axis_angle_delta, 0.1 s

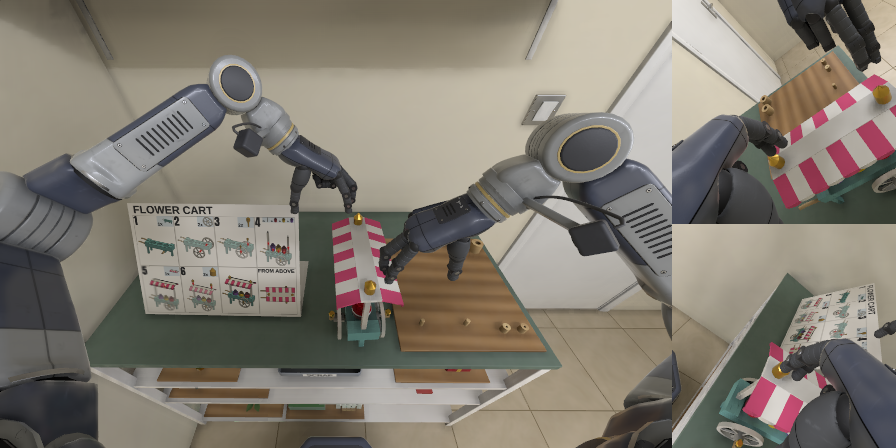R 349 -138 297, 1 0 -100, 1 100 0, 89, tips 15 -5 125, 24 99 126, 6 99 126, -10 40 66, -22 39 59. L 489 28 326, 1 0 -100, -10 100 0, 90, tips 15 6 124, 24 -99 126, 7 -99 125, -10 -40 66, -21 -39 59. Base. Head 0 41. Camera 118 -1 607, 75 0 -66, 0 -100 0

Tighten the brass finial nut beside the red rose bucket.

right position: 0.0 -3.7 -0.5; rotation: 0.00 0.01 -1.00 6.0; gripper: 9.0; thumb: 0.0 0.0 0.0; index: 0.0 0.0 0.0; middle: 0.0 0.0 0.0; ring: 0.0 0.0 0.0; little: 0.0 0.0 0.0
left position: -2.2 3.2 0.3; rotation: 0.01 0.15 0.99 3.5; thumb: 0.0 0.0 0.0; index: 0.0 0.1 0.0; middle: 0.0 0.0 0.0; ring: 0.0 0.0 0.0; little: 0.0 0.0 0.0
base: 0.0 0.0 0.0
